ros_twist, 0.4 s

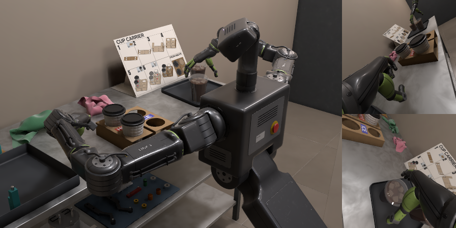R 505 -386 129, 0 0 -100, 74 68 0, 96, tips 15 -23 117, 21 117 117, 4 117 118, -13 117 115, -28 114 95. L 459 324 112, 20 -31 -93, -50 79 -37, 30, tips 16 -16 107, 16 -78 108, 6 -43 74, -10 -40 66, -21 -39 60. Base. Camera -650 1088 842, 61 -66 -44, -74 -67 0

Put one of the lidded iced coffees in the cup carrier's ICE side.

right_twist: {linear: {x: 0.000, y: 0.002, z: -0.024}, angular: {x: 0.00, y: 0.00, z: 0.00}}
right_gripper: {position: 0.096}
right_thumb: {thumb_x: 0.000, thumb_y: 0.000, thumb_z: 0.000}
right_index: {index_x: 0.000, index_y: 0.000, index_z: 0.000}
right_middle: {middle_x: 0.000, middle_y: 0.000, middle_z: 0.000}
right_ring: {ring_x: 0.000, ring_y: 0.000, ring_z: 0.000}
right_little: {little_x: 0.000, little_y: 0.000, little_z: 0.000}
left_twist: {linear: {x: 0.000, y: 0.000, z: 0.000}, angular: {x: 0.00, y: 0.00, z: 0.00}}
left_gripper: {position: 0.030}
left_thumb: {thumb_x: 0.000, thumb_y: 0.000, thumb_z: 0.000}
left_index: {index_x: 0.000, index_y: 0.000, index_z: 0.000}
left_middle: {middle_x: 0.000, middle_y: 0.000, middle_z: 0.000}
left_ring: {ring_x: 0.000, ring_y: 0.000, ring_z: 0.000}
left_little: {little_x: 0.000, little_y: 0.000, little_z: 0.000}
cmd_vel: {linear: {x: 0.000, y: 0.000}, angular: {z: 0.000}}
